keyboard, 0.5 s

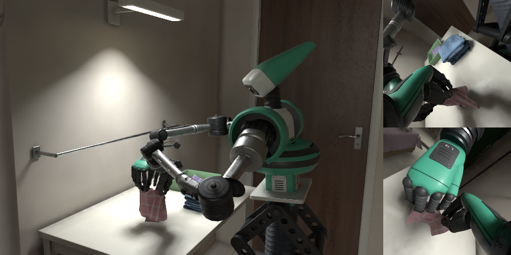R -175 444 1294, -2 100 -2, -47 -3 -88, 0, tips 15 36 125, 21 51 126, 4 50 126, -13 47 122, -28 49 109. L -103 444 1256, -17 97 14, -47 5 -88, 0, tips 13 -37 125, 21 -54 126, 4 -50 127, -12 -47 121, -27 -49 109. Base. Camera 1414, 0 15 99, 100 -1 0

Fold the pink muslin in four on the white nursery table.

R> a14 r33 w39 x1 L> a14 r32 w40 x1
